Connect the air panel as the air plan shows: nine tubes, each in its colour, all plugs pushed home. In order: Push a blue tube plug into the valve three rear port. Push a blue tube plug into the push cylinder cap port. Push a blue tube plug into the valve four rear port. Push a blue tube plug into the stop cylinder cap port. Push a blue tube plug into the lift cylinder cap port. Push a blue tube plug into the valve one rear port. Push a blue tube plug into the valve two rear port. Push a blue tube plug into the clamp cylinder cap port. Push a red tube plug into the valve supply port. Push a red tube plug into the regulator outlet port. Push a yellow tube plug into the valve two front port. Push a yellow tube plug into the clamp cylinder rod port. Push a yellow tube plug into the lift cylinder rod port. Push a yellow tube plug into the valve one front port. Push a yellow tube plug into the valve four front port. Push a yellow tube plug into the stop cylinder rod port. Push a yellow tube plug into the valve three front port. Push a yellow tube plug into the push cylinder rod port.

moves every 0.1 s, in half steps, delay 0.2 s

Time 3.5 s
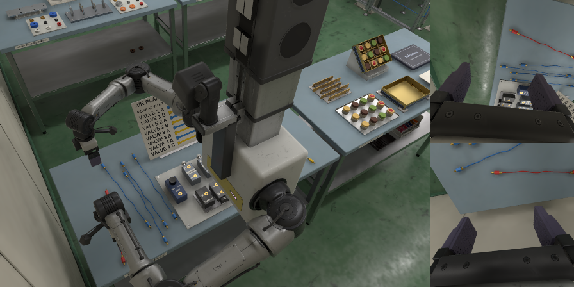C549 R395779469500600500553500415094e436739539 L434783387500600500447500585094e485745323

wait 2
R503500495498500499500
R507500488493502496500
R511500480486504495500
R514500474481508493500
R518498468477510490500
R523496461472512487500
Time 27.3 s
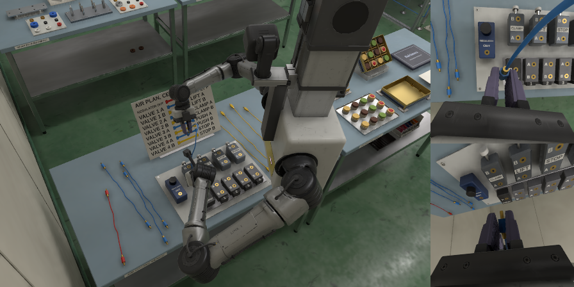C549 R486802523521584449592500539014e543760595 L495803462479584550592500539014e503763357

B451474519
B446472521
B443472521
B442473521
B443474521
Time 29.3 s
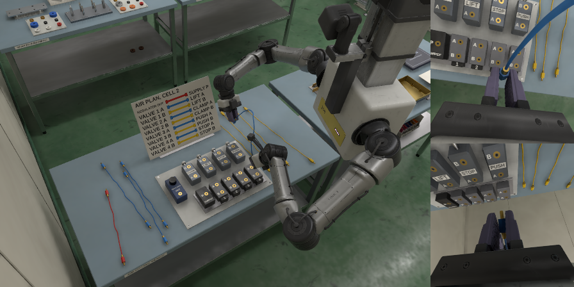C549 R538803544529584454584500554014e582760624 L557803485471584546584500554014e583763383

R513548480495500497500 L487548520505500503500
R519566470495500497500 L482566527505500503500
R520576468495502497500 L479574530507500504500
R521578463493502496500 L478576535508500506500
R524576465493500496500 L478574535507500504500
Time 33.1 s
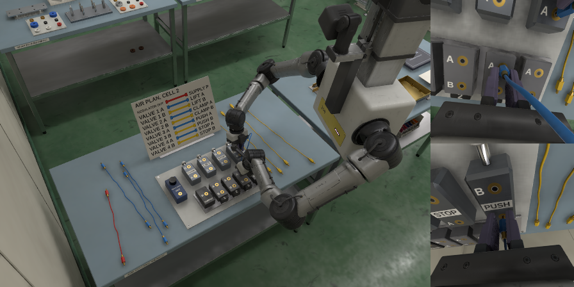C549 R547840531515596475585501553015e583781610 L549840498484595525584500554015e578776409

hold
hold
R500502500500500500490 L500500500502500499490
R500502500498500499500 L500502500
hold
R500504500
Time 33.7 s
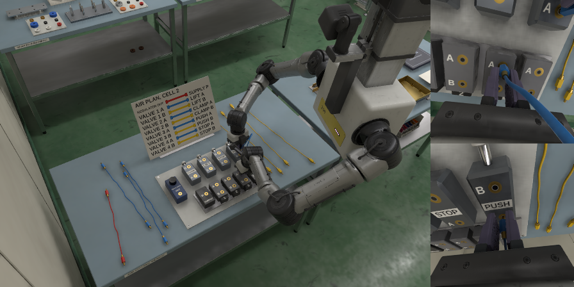C549 R547840531513597479585500553014e583781609 L549840498487597521584500554014e575774411

R500506500 L500504500
R500508500501500502500 L500506500499500498500
R500508500505500505500 L500508500497500497500
R500508500507500504500 L501510502495500495500
R500512500498500499500 L500514500502500501500
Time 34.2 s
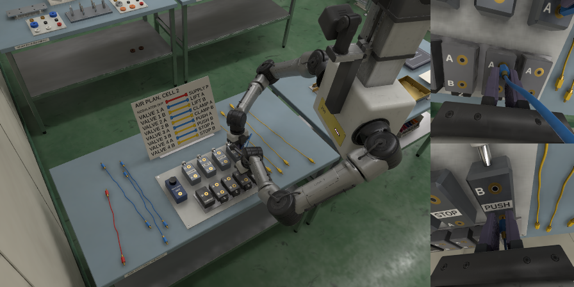C549 R547841531513597478585501553014e583781610 L549840497487597522584499554014e575774411

R499514502490500494500 L502514499510500506500
R500514500500502500500 L502516499501500502500
R502516499510502508500 L502518499490500494500
R502518499505500505500 L502518499495500497500
R501514502493500498500 L502522499505500503500
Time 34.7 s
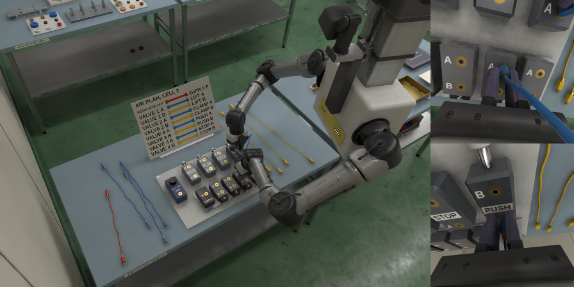C549 R547842531514596477585500553014e583781609 L549842498486596524585499553014e576775411

R501512502495500497500 L501520498502500501500
R501512502504500501500 L503518497495500497500
hold
hold
R501504502503502503500 L503510497
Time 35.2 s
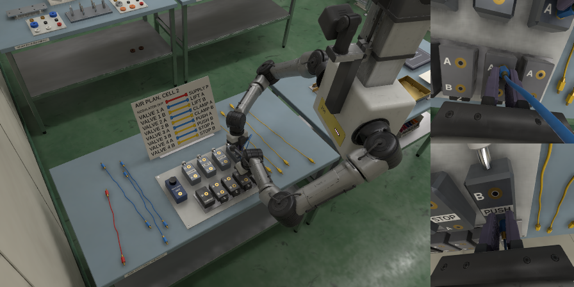C549 R547843531515596477584500554014e583782609 L549842498486596524585499553014e576776411

R501498502 L503502497
R501496502 L503500497
hold
hold
L502502499502500499500
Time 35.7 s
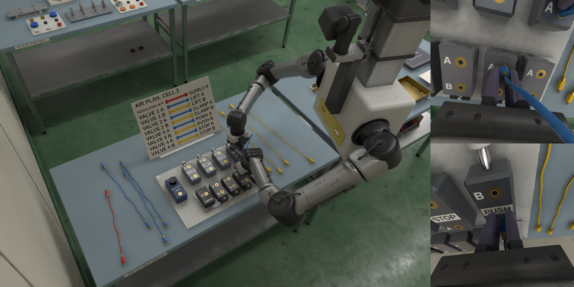C549 R547843531513597478585501553014e583782609 L549842498486596523585499553014e576776411

L500502500507500502500
hold
L500504500
hold
L501508502
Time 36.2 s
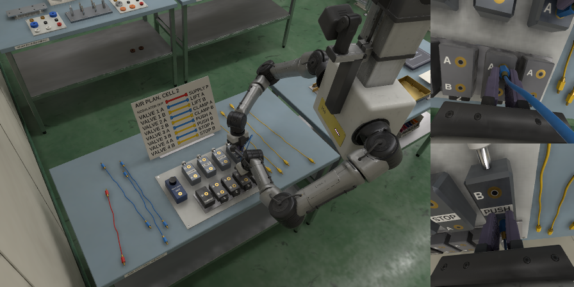C549 R547843531513597478585501553014e583782609 L549842498485595526585499553014e577776410

L501508502493500496500
L501510502490500494500
L500514500502500501500e503502497
L502518499515500509500e517512479
L500518500502498501500e504506501
L501516502485498491500
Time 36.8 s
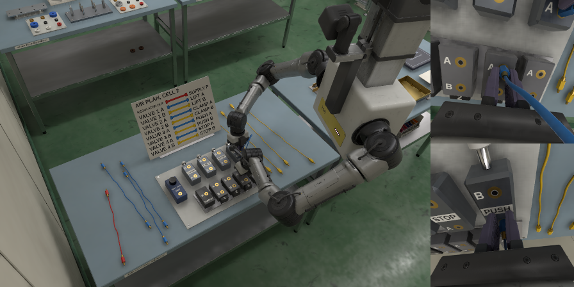C549 R547843531513597478585501553014e583782609 L549842498486596525585499553014e576775410

L501512502493500496500
L502514499510502506500
L502514499507500504500
L500514500495500497500
L500514500495500495500
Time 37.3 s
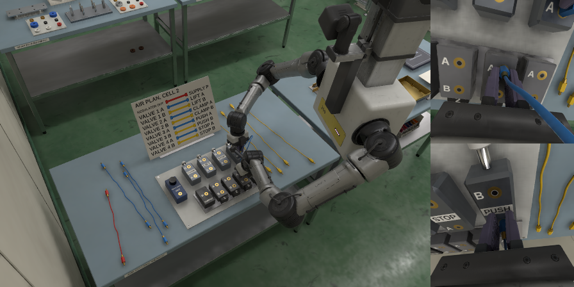C549 R547843531513597478585501553014e583781609 L549843498484595528585499553014e577776409

hold
hold
L500504500
L500498500
L500496500
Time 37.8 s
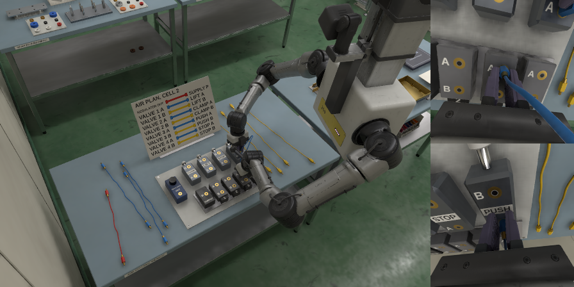C549 R547843531513597478585501553014e583781609 L549843498485595527585499553014e577776410

hold
hold
R500502500 L500502500
R500506500 L500506500
R500508500
hold
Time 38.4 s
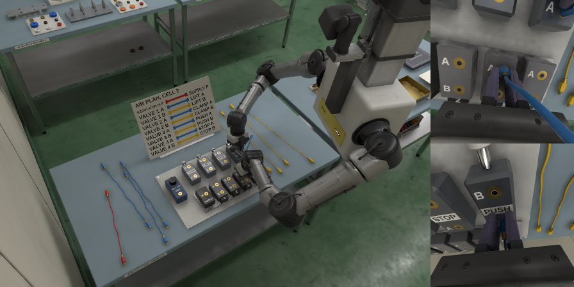C549 R547843531513597478585501553014e583782609 L549843498485596526585499553014e577776410

R500504500 L500504500
R500502500501500502510 L500500500500500500510
R500500500
hold
hold
R499496502 L501496498
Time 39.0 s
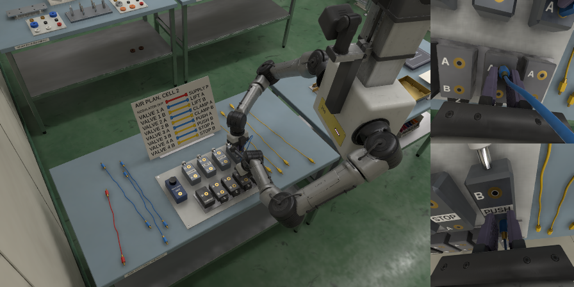C549 R547843531513597478585501553024e583782609 L549843498485595526585499553024e577776410

R493476514502500499500 L507474488
R484450525 L515448477498500499500
R478428533505500503500 L517428471495500497500e486460464
R475414540507500504514 L518416468493500496514e482450465
R473410540507500504500 L520410468488500495500e480448472
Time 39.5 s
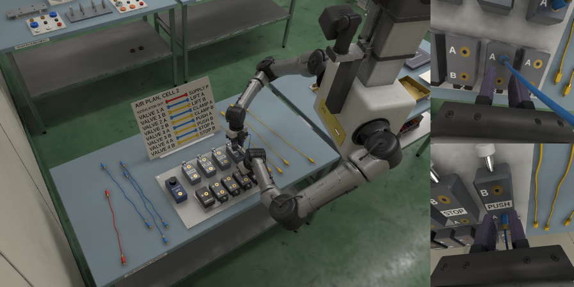C549 R544835535512597479585501553024e582778612 L551835494486596525585499553024e576773406

R473410540510500506500 L521408470485500491500e478446479
R473410538512498507500 L519408470485498490500e475442484
R467414525514496507500 L519412464483496490500
R457438485512490505500 L523434453485490491500
R449464439508482506500 L526460443490484492500
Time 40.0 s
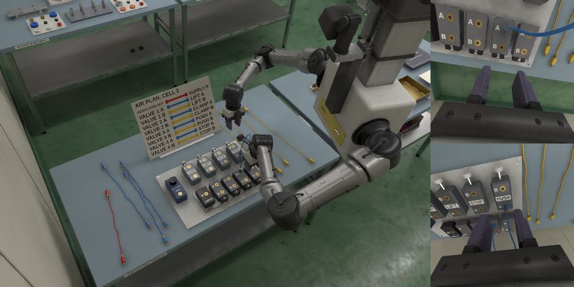C549 R537810546507599489584501554038e578764620 L556810485492599513584500554038e571759399

R450484412505478505500 L525482439492482494500
R454496407505478503500 L523496446495480495500
R456500406503478503500 L521500453497480495500
R458500406503478503500 L519502454497480495500
R458500404503478503500 L517502454497480497500
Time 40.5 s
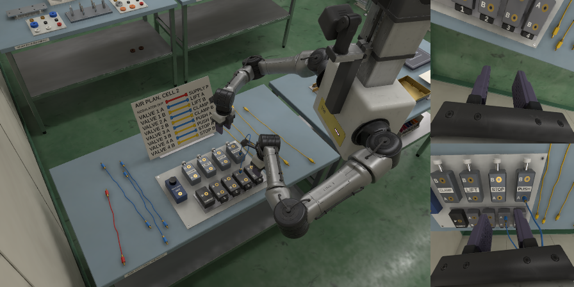C549 R524803527504600496573500568038e562769603 L563803471496600505574500567038e573753389

R460500405503478503500 L515500457497482497500
R466500410501480504500 L512500460497482497500
R468500418501482504500 L511500464498484499500
R473500429501484504500 L511500470498486499500
R479500444501488502500 L508500477499488498500
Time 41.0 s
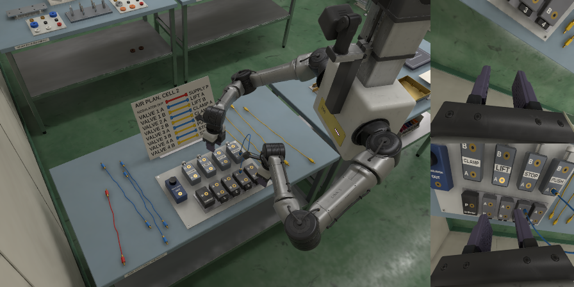C549 R513803501502600499558500581038e548771577 L567803459499600501561500579038e581752379

R488500470501494502500 L505502486499494498500
R495498491501498502500
R501500502
hold
hold
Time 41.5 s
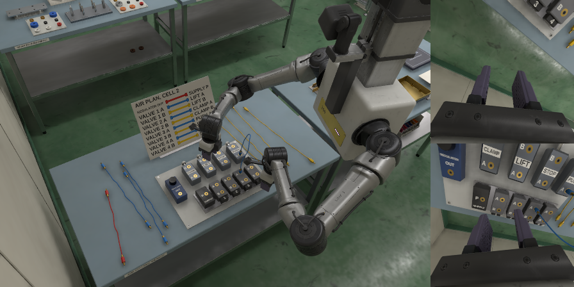C549 R510802491500600500552500586038e544769564 L569803455500600501556500583038e584752374

hold
B502501499
B508503496
B517506492
B526509488
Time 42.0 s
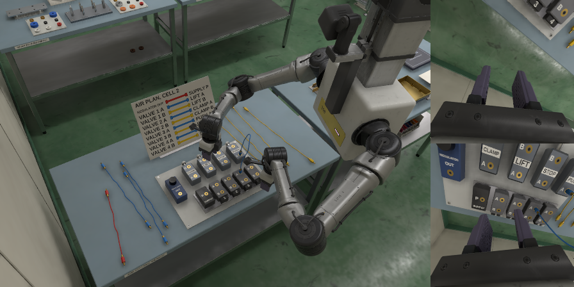C549 R509803491500600500552500585038e543770564 L568803454500600501556500583038e582752374

B534512484
B541515480
B547518477
B552522475
B556525473
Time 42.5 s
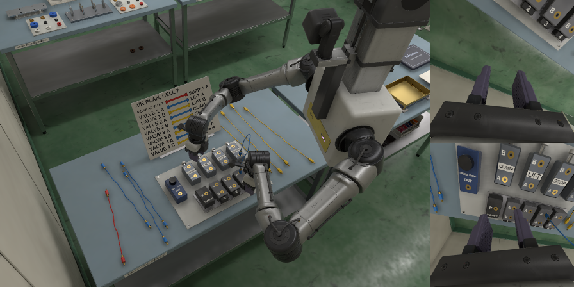C549 R494803490500600500557500582038e534770561 L550803449500600501561500579038e564752369

B559526472
B561528471
B560531470
B559532470
B557532471
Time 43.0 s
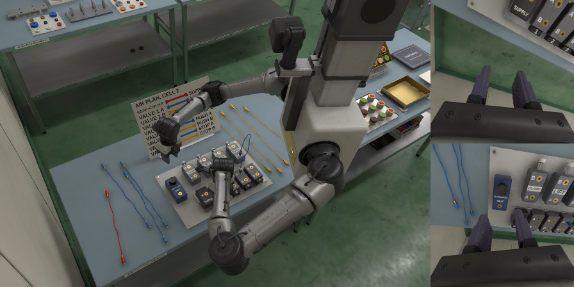C549 R465802486500600500565500576038e513770553 L517803440500600501569500572038e523752359

B553531473
B548530475
B542528477
B537525480
B530521483
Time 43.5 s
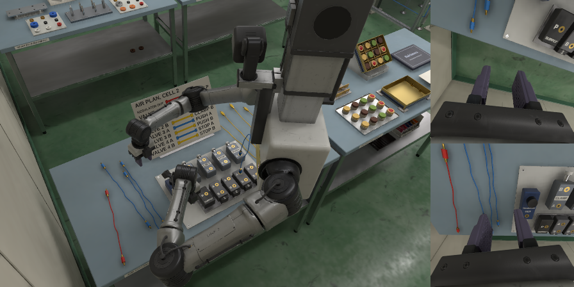C549 R439802481500600500573500568038e493770543 L485803430500600501576500565038e482752349

B523517487
B515512491
B508506496
L502500501
hold
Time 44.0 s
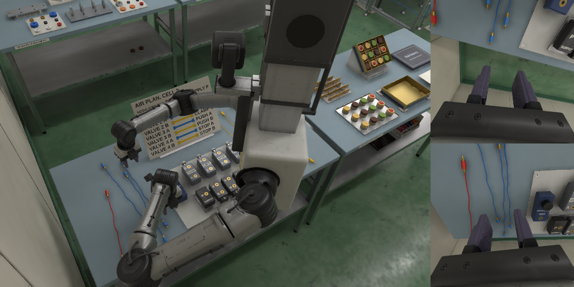C549 R427802479500600500576500564038e483770538 L471803426500600501579500561038e461752345

hold
hold
hold
hold
hold
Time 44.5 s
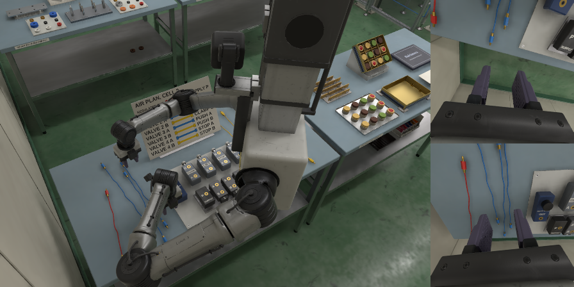C549 R427803480500600500576500565038e483770538 L471803426500600501579500561038e460752345

R486512524508500506500 L496512507492500494500
R470526551516500514500 L493526514482500488500
R461536570524502519500 L491536521477502483500
R457542573526502520500 L489542522474502480500
R456548574527500522500 L489546520472502479500
R456550576527500522500 L489550520472502481500
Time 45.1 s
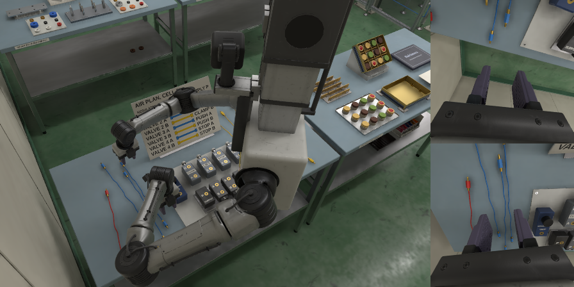C549 R421808489491599511577500564038e484769541 L469808429508599490580500560038e458754352

R459556573527502522500 L491556519472500481500
R462562568527500522500 L492562517474500480500
R466570559525500522500 L491568515474502482500
R472574549522500521500 L493572512477502483500
R481572536519500518500 L496568509480500487500
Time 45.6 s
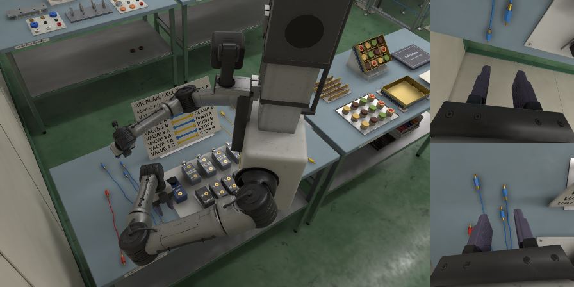C549 R410823509473590535577499563038e486770543 L466823434527589464580500560038e456761371

R485564523516500512500 L499564504485500490500
R492554510511500510500 L499554502490502494500
R497542503506500507500 L498540501493502498500
R498524501503500503500 L500522500498500499500
hold
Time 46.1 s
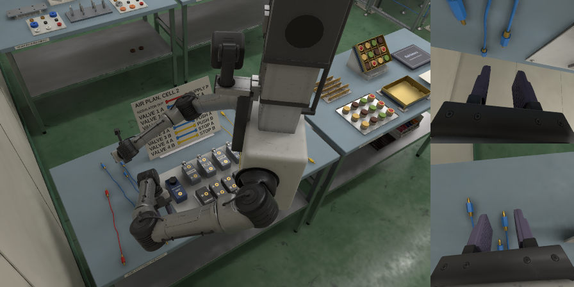C549 R404841518461578549578499563038e487776537 L465841436537578449581500559038e461771386

L498500501500500500500
hold
hold
hold
hold
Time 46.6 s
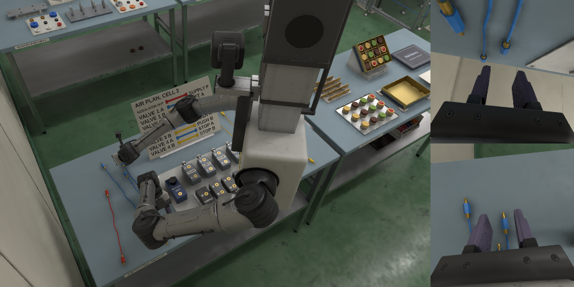C549 R404844518460577550578500563038e487777535 L465843436538577448581500559038e462772388

R501500498
hold
hold
hold
R498514501501500502492 L500516500500500500491e502500506
R498530501 L498530499
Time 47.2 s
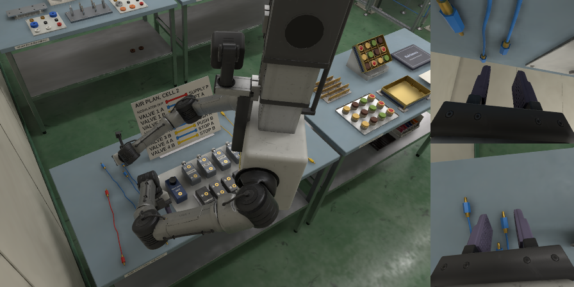C549 R404844518460577550578500563038e487777535 L465843436538577448581500559038e462772388

R500538500 L499536498
R498534501 L499536498
R500528500 L498530501
R500520500500502500500 L498520501
R501510502 L500510500
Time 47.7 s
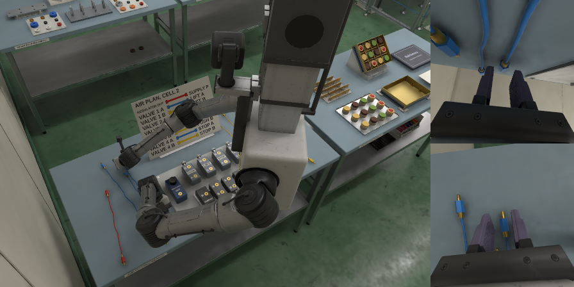C549 R404852518459576550578500563030e487780531 L465852436538576448581500559029e464775391

hold
R500500500
R500500500500500500470 L500500500500500500471
hold
L500500500
hold
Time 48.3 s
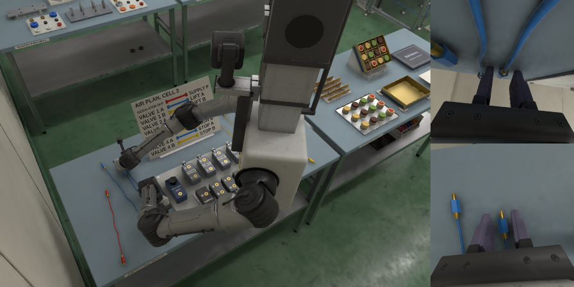C549 R404854518460576550578500562030e487781529 L465854436538577448581500559029e465776392

hold
hold
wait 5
L502500501
hold
L500500500
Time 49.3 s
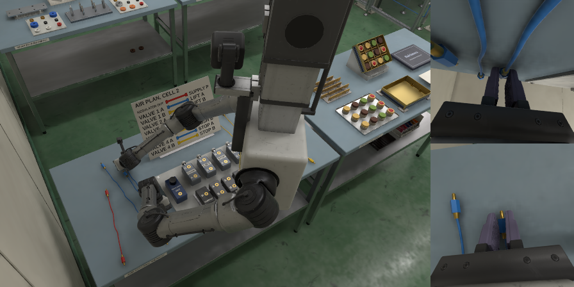C549 R404853518460576550578500562014e487781529 L465854436538577448581500559014e465776392

hold
R500498500498500499500 L498498501502500501500
R503486497487500491500 L497486503513500509500
R504474493479500483500 L494474508523500517500
R505468488474500480500 L490468511528498519500
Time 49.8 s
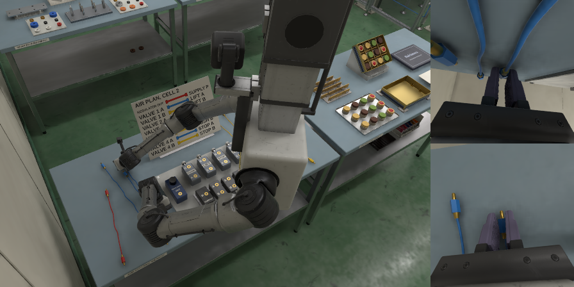C549 R404853518461578549578500562014e487781529 L465853436537578449581500559014e465776392

R507470488472502479500 L491468513528498519500
R511470487472502479500 L493470512528500519500
R511470487472500479500 L491472513528500519500
R510472485472500479500 L490472515528500519500e489478459
R511472487473502478500 L488472516528500519500
